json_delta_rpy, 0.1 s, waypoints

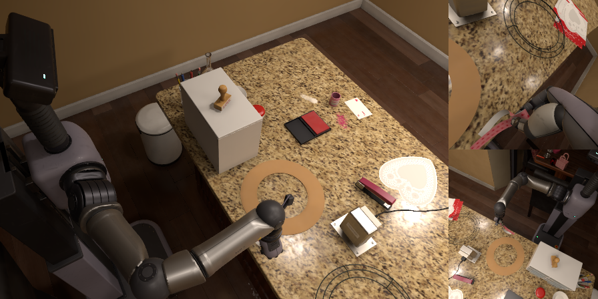R 436 -426 89, -1 51 -86, 1 -86 -51, 0, tips 14 34 103, 14 45 104, 5 38 53, -8 36 47. Camera 166 -666 1026, 29 50 -82, 87 -49 0

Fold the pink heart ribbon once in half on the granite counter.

{"arm": {"position": {"x": 0.4, "y": -9.1, "z": 0.0}, "rotation": {"roll": -0.9, "pitch": 0.1, "yaw": 0.2}, "thumb": {"thumb_x": 0.9, "thumb_y": 12.4, "thumb_z": -5.5}, "index": {"index_x": 1.9, "index_y": -11.4, "index_z": -5.1}, "middle": {"middle_x": 0.0, "middle_y": 0.1, "middle_z": 0.0}, "ring": {"ring_x": 0.0, "ring_y": -1.6, "ring_z": 1.6}}}
